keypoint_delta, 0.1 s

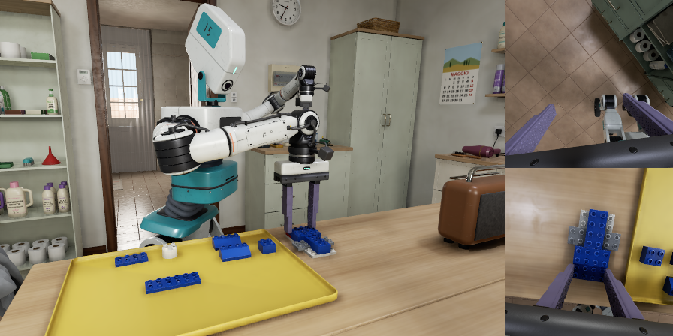R 123 284 739, 1 100 -1, -93 0 -36, 57. L 231 98 1345, 0 100 -1, -17 -1 -99, 128. Base. Camera 315, 0 18 98, 100 -1 0

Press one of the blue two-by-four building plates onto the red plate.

R500516499490500498509500505 L502500498499501501499500501 B500500500
